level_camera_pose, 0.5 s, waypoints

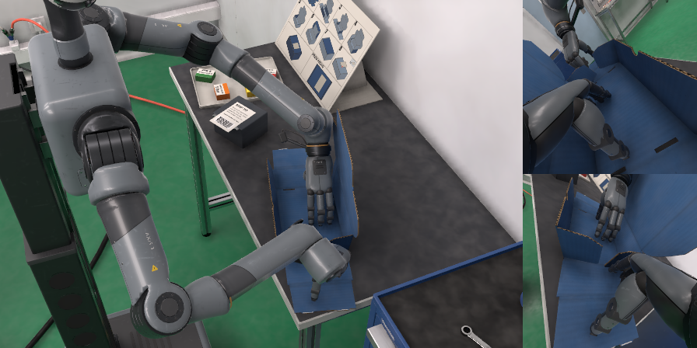R 124 1249 914, -7 100 2, 44 1 90, 70, tips 17 -13 121, 29 104 124, 6 44 75, -13 40 67. L 111 1254 1149, 1 100 -3, -7 3 100, 96, tips 17 10 122, 29 -105 124, 6 -107 125, -18 -107 121. Base. Camera 1271, -1 70 71, 100 2 0
R531812479493600502544501590070t500500500i500500500m500500500r500500500 L528813537501600497493503600096t500500500i500500500m500500500r500500500 B500500500

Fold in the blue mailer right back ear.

R528812490496600503557500582071t500500501i500504498m500500501r500500501 L528815537500600497493503600096t501497501i500498499m500501500r501501499
